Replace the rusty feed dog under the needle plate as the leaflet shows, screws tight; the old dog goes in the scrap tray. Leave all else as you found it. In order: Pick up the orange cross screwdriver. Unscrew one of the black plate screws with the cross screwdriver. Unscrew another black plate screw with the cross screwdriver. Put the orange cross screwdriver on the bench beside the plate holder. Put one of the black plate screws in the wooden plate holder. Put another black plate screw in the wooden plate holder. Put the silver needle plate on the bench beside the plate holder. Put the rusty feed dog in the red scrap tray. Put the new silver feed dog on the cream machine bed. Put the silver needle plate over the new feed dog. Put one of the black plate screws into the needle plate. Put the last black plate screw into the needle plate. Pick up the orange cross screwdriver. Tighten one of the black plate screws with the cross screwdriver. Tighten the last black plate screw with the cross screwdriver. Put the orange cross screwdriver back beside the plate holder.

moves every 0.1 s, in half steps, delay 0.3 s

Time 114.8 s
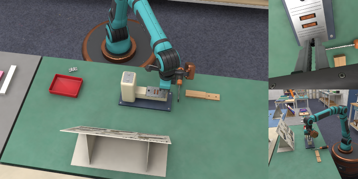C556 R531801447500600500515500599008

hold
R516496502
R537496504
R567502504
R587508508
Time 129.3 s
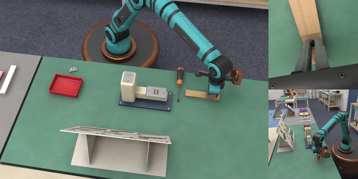C556 R589821453499600500515500599011

R497474503
R499470502
R499474502
hold
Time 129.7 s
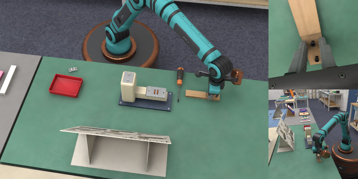C556 R589822453499600500515500599022

hold
hold
hold
R482488502498500499504
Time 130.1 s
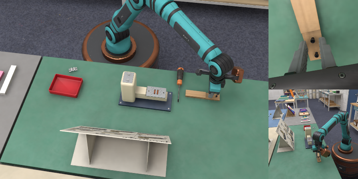C556 R589818453499600500515500599022

R463478501498500499511
R434464498
R416454496500500500508
R404448493
R400444492500500500508
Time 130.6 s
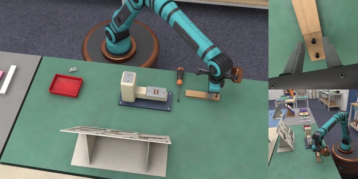C556 R586816453500600500515500599033

R398444493
R398444493500500500507
R397448495
R396452492500500500505
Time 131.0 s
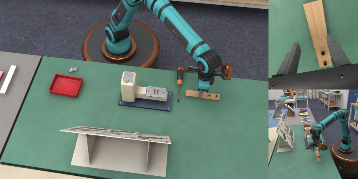C556 R571809452500600500515500599049

R391464493
R388478491500500500505
R385486492
R384490494499500502504
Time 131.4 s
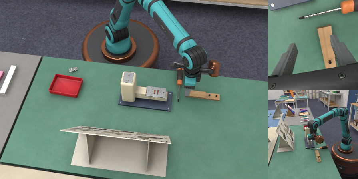C556 R556801450500600500515500599061

R386496495
R392500497
R415516499
R441528503
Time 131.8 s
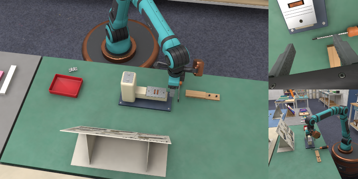C556 R538799449500600500515500599070

R468534505
R486532503
R494526504
R497520503
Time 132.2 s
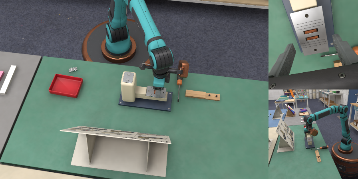C556 R522802448500600500515500599070

hold
hold
hold
hold
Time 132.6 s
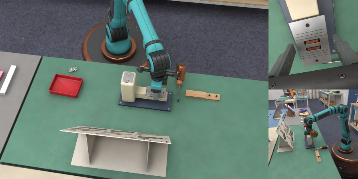C556 R521806449500600500515500599070

R499498502500500500496
hold
R497498501
hold
R497496501500500500495
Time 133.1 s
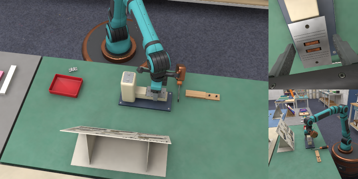C556 R521807449500600500515500599067

hold
R499498502500500500495
hold
R499498502500500500495
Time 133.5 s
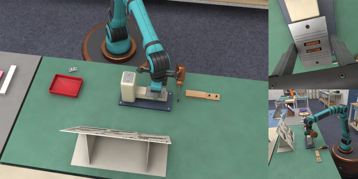C556 R521807449499600500515500599061

hold
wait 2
R497494503
R497490503
R499486504
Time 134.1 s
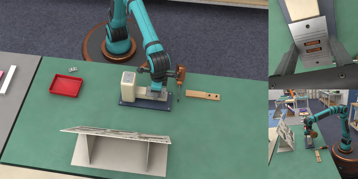C556 R521807448499600500515500599056

R499482502
R499478502
R497474501
R497470501
R497468501
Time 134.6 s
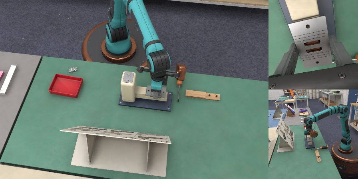C556 R521805449499600500515500599056

R499476502
hold
R499492502
hold
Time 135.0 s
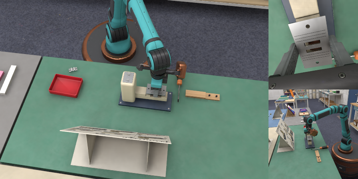C556 R521801448499600500515500599056

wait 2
R515496501
R535496503
R565496503
R587496503
